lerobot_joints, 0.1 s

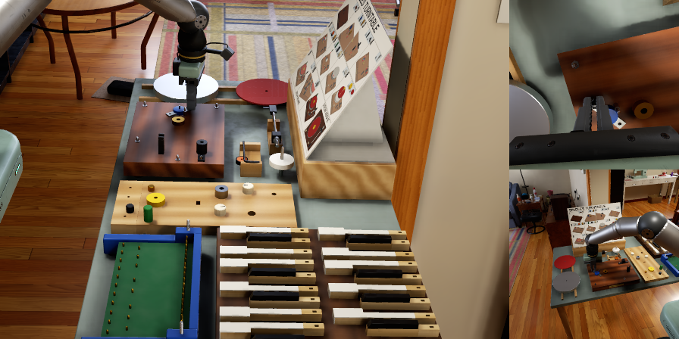R joints -56 55 -19 74 20 55 40, 489 453 825, 0 1 -100, -13 -99 -1, 7. Torso joints 484. Base. Camera 542 -1275 1673, 5 86 -51, 100 -4 5
{"j1.pos": -56.3, "j2.pos": 54.5, "j3.pos": -19.4, "j4.pos": 73.6, "j5.pos": 19.9, "j6.pos": 55.0, "j7.pos": 40.3, "grip.pos": 6, "t1.pos": 484.2, "forward.pos": 0.0, "left.pos": 0.0, "turn_left.pos": 0.0}

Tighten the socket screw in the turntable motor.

{"j1.pos": -57.1, "j2.pos": 54.5, "j3.pos": -20.8, "j4.pos": 74.0, "j5.pos": 20.7, "j6.pos": 55.0, "j7.pos": 45.2, "grip.pos": 0, "t1.pos": 483.6, "forward.pos": 0.0, "left.pos": 0.0, "turn_left.pos": 0.0}
